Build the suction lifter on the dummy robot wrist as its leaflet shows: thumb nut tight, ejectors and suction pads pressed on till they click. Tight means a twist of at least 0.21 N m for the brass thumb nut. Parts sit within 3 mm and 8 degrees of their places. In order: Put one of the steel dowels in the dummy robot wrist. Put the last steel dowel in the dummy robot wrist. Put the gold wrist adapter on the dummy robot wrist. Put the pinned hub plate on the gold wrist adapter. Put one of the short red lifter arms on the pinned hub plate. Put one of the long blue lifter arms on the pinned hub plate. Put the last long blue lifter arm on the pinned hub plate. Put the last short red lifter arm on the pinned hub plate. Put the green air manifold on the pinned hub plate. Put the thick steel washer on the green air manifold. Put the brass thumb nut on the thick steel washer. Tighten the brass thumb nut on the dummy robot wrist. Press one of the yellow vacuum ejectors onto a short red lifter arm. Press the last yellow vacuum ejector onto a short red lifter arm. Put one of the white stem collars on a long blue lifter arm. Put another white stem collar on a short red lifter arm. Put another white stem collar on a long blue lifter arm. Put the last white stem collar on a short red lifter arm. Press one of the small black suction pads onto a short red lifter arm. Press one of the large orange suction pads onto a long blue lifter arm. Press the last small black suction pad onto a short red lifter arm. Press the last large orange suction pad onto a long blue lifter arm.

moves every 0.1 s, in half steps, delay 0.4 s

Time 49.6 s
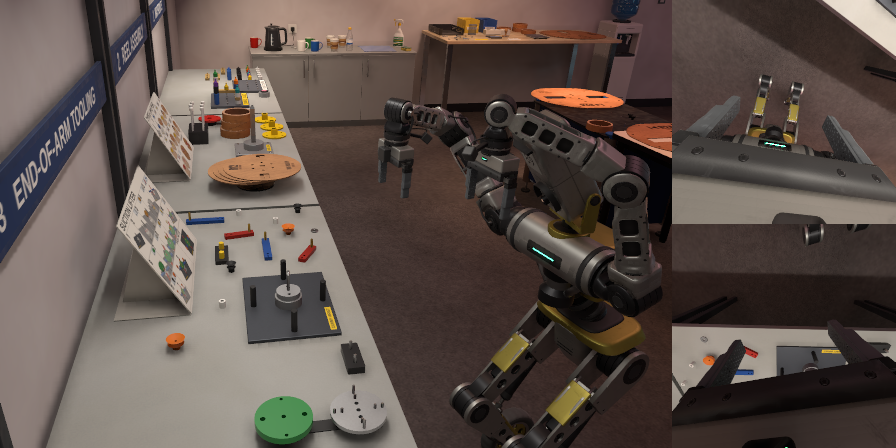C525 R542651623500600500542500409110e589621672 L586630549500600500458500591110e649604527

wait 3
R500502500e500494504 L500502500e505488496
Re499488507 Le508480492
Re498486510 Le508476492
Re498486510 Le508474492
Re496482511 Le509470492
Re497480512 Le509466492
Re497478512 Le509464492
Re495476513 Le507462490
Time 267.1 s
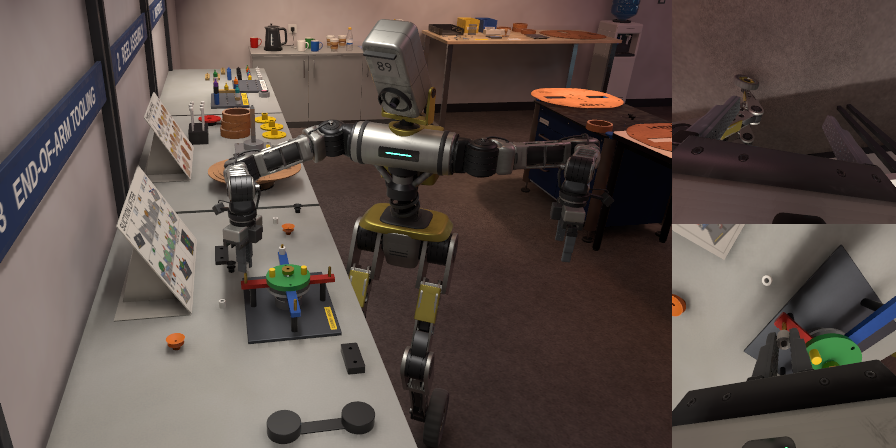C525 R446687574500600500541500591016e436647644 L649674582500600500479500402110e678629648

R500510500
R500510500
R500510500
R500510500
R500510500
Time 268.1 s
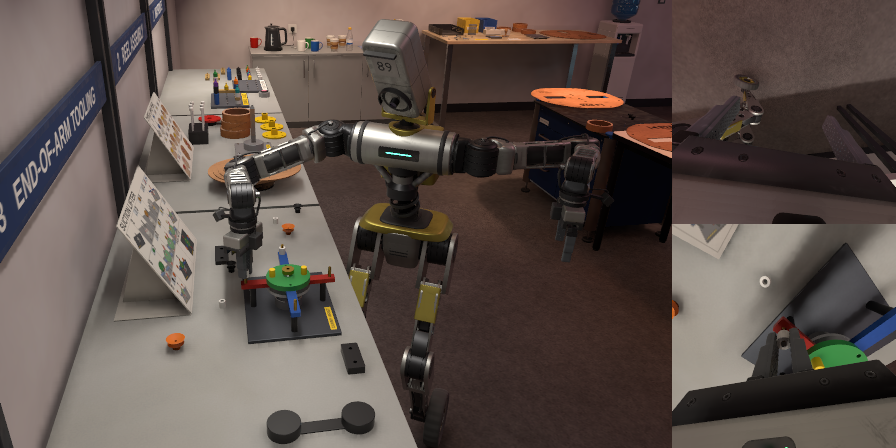C525 R446692574500600500541500591016e436649644 L649674582500600500479500402110e678629648

R500510500
R500510500
R500510500
hold
R500502500
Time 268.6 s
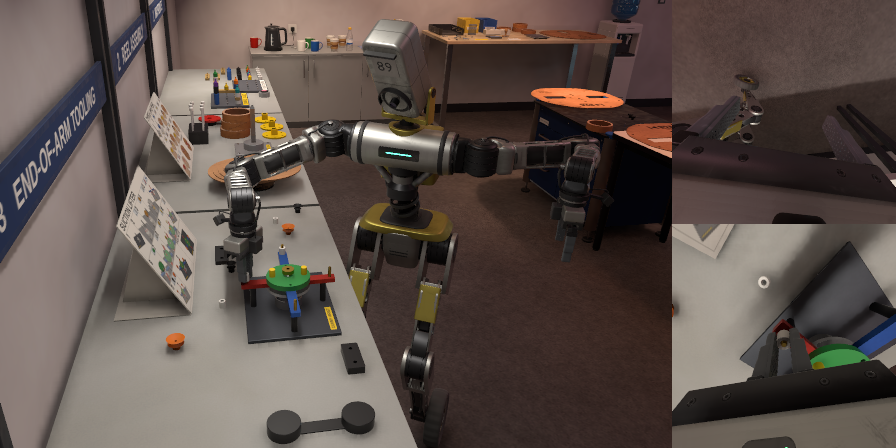C525 R446695574500600500541500591016e436650645 L649674582500600500479500402110e678629648

hold
hold
R500502500500500500520
hold
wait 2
R500490500
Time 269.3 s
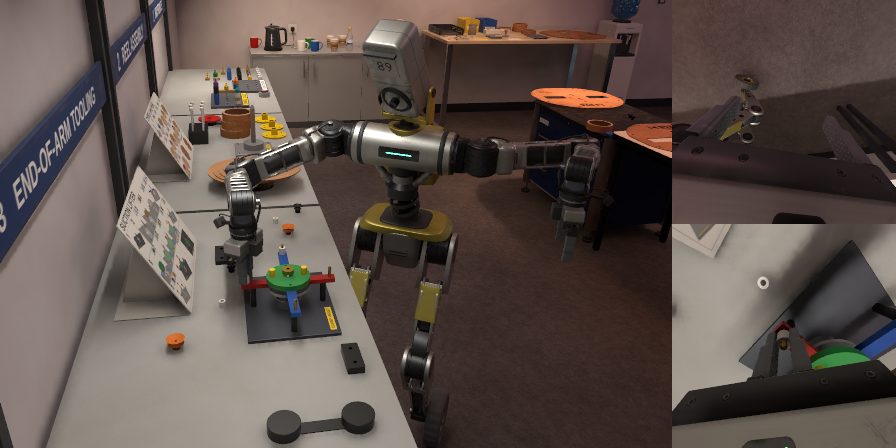C525 R446696574500600500541500591016e436651645 L649674582500600500479500402110e678629648

R500472500
R487460501500498500500
R467462504500494500500
R449492507500492500500
R440538507500492500500
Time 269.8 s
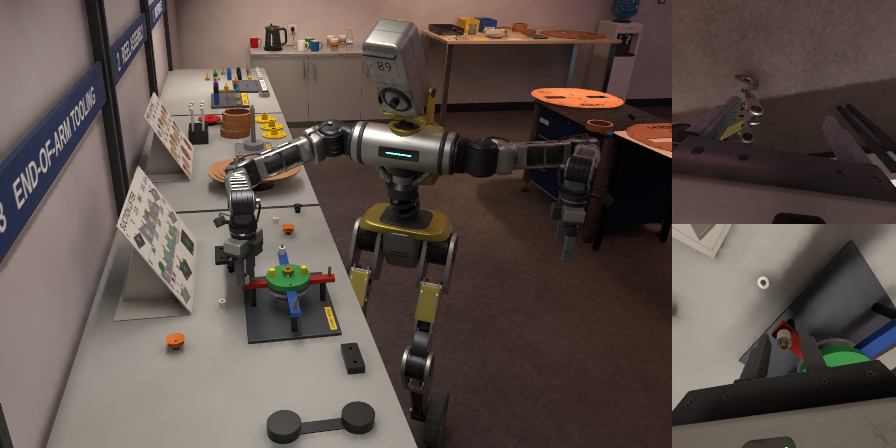C525 R446695574500600500541500591036e436650645 L649674582500600500479500402110e678629648

R444568507500492500500
R455570507500494500500
R471556504
R486538502
R496520500
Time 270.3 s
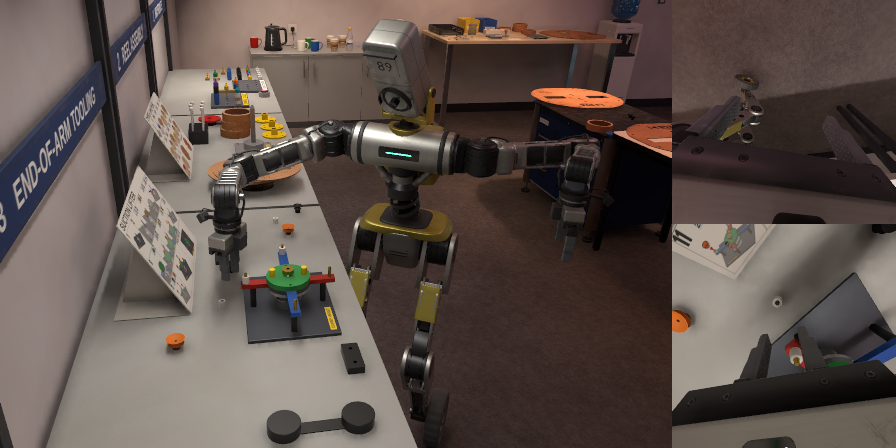C525 R435695576500600500535500594036e435648647 L649674582500600500479500402110e678629648

R500508500
R500502500
hold
hold
R501516502
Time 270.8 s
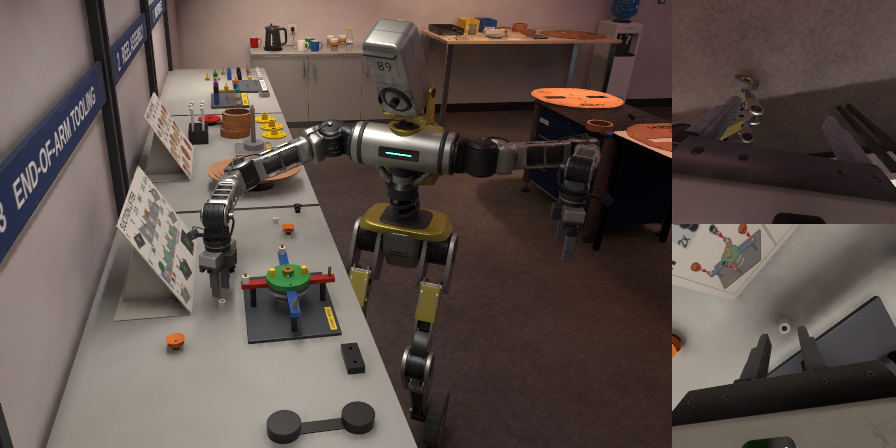C525 R429706576500600500533500594036e435652648 L649674582500600500479500402110e678629648

R503532501500498500500
R502540499
R500540500
R500530500
R500520500
hold
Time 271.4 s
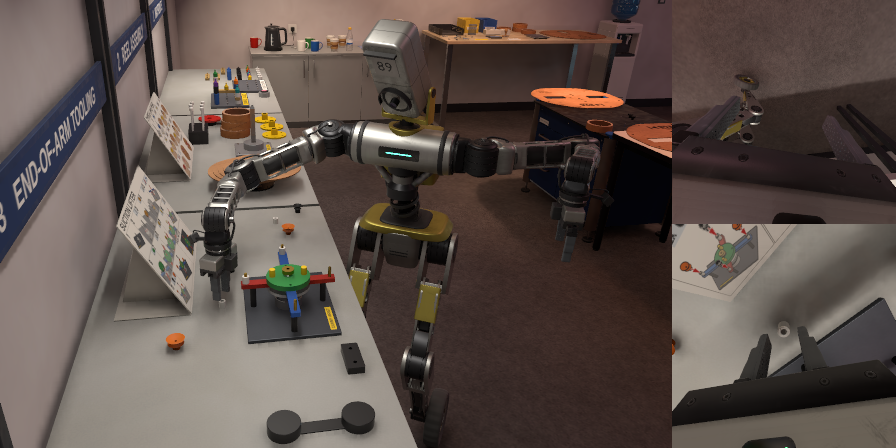C525 R430711576500600500533500595036e436654648 L649674582500600500479500402110e678629648

hold
hold
hold
R500500500500500500464
hold
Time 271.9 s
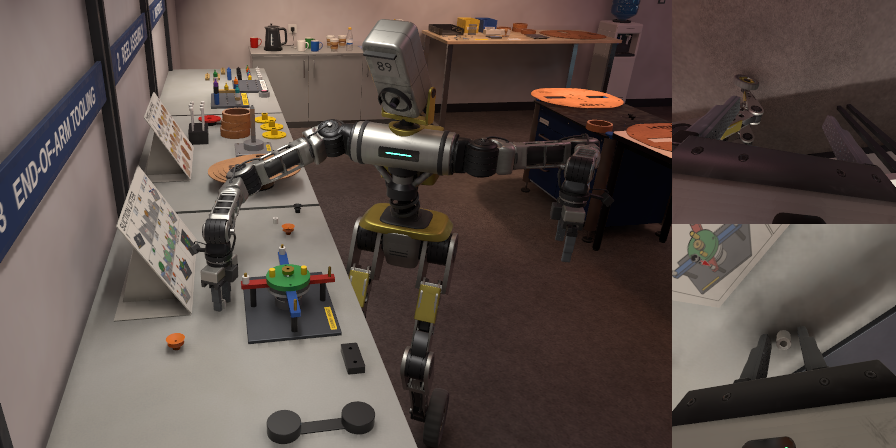C525 R429717577500600500533500595036e437656648 L649674582500600500479500402110e678629648

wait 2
R500498500
R500482500
R502460499
R505434496
R511412491
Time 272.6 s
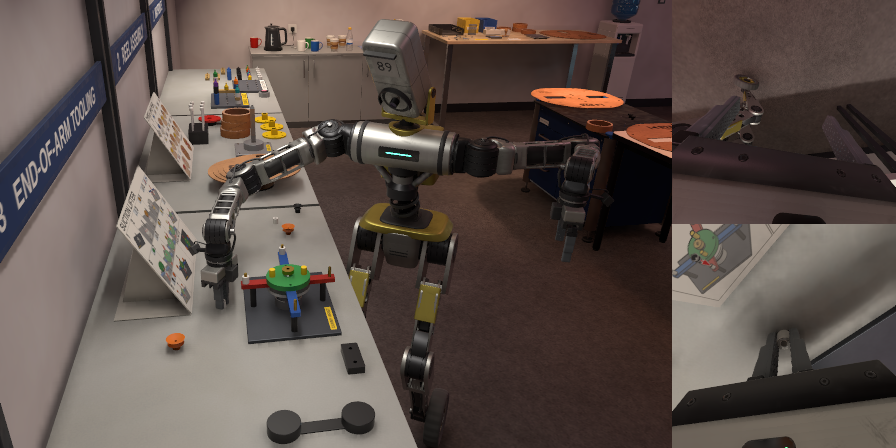C525 R430717577500600500533500595016e437656648 L649674582500600500479500402110e678629648

R526402484
R540408476
R556424464
R572440455
R582460449
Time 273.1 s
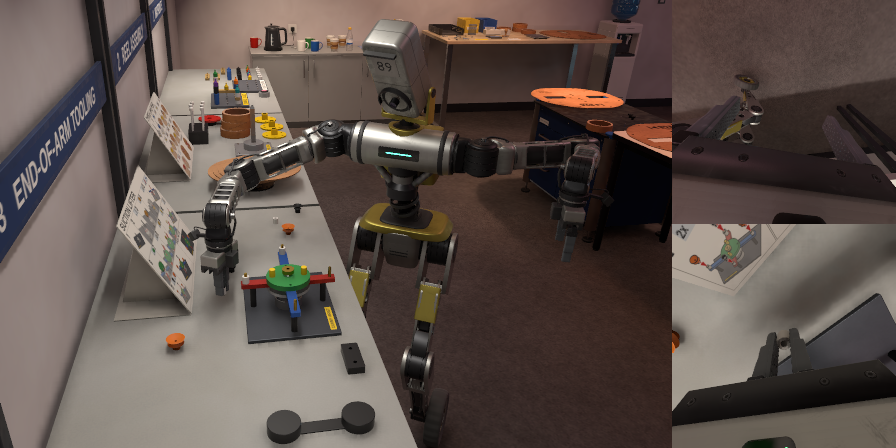C525 R431703575500600500533500595016e435651648 L649674582500600500479500402110e678629648

R587476444
R589484444
R591486443
R589490444
R585496445497498499500
